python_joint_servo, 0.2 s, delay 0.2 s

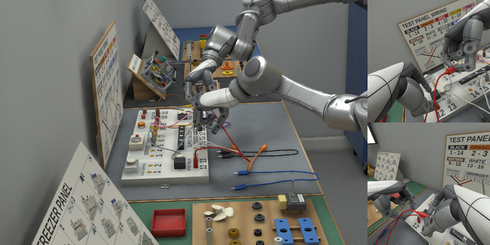R joints 71 34 -80 98 47 -36 89, 659 125 172, -20 55 -81, 94 33 0, 0, tips 18 41 123, 19 62 124, 7 48 68, -11 47 61. L joints 33 56 -48 119 24 -57 71, 655 208 139, 18 -27 -95, -98 4 -20, 11, tips 15 -31 134, 17 -70 135, 6 -47 80, -11 -43 71. Torso joints 802. Base. Camera 664 1783 734, 3 -94 -34, -100 -2 -5
right.servo_j([1.242, 0.587, -1.400, 1.716, 0.815, -0.624, 1.556])
right.gripper.move(0.000)
right.move_thumb(0.018, 0.041, 0.123)
right.move_index(0.019, 0.062, 0.124)
right.move_middle(0.007, 0.048, 0.068)
right.move_ring(-0.011, 0.047, 0.061)
left.servo_j([0.582, 0.975, -0.834, 2.071, 0.415, -0.989, 1.247])
left.gripper.move(0.011)
left.move_thumb(0.015, -0.031, 0.134)
left.move_index(0.017, -0.070, 0.135)
left.move_middle(0.006, -0.047, 0.080)
left.move_ring(-0.011, -0.043, 0.071)
torso.move(0.802)
base.move(0.000, 0.000, 0.000)

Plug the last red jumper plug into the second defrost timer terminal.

right.servo_j([1.056, 0.463, -1.328, 1.667, 0.708, -0.455, 1.601])
right.gripper.move(0.001)
right.move_thumb(0.021, 0.063, 0.111)
right.move_index(0.023, 0.044, 0.114)
right.move_ring(-0.011, 0.047, 0.060)
left.servo_j([0.140, 1.139, -0.521, 2.178, 0.400, -0.445, 1.316])
left.move_thumb(0.016, -0.031, 0.134)
torso.move(0.803)
